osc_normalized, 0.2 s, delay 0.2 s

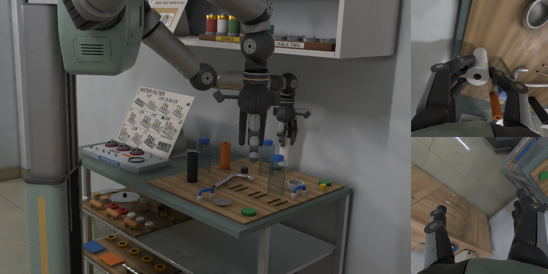R 468 -302 321, 0 0 -100, 0 100 0, 126, tips 0 -75 145, 23 74 147, 0 74 147, -23 74 147. L 637 500 141, 2 0 -100, -48 -88 -1, 32, tips 0 23 144, 23 -16 145, 0 -27 147, -23 -15 145. Base. Camera 409 -1433 614, -4 97 -23, 100 5 2

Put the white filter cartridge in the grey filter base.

[-0.002, 0.000, 0.001, 0.000, 0.000, 0.000, -1.00, 0.000, 0.000, 0.000, 0.000, 0.000, 0.000, 0.000, 0.000, 0.000, 0.000, 0.000, 0.000, -0.266, 0.197, 0.056, 0.012, -0.014, 0.135, 0.72, 0.000, 0.000, 0.000, 0.000, 0.000, 0.000, 0.000, 0.000, 0.000, 0.000, 0.000, 0.000, 0.000, 0.000, 0.000]
